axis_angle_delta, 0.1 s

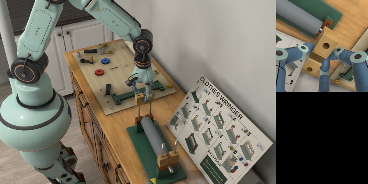R 384 -263 218, 0 -8 -100, 11 99 -8, 17, tips 0 -24 146, 7 11 141, -8 10 141. Base. Camera -50 -1070 1061, 33 67 -67, 90 -44 1

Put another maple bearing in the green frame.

position: 0.0 -0.1 -1.3; gripper: 0.2; thumb: 0.0 1.7 -0.7; index: -0.5 -0.9 -0.5; middle: 0.5 -1.0 -0.4
base: 0.0 0.0 0.0
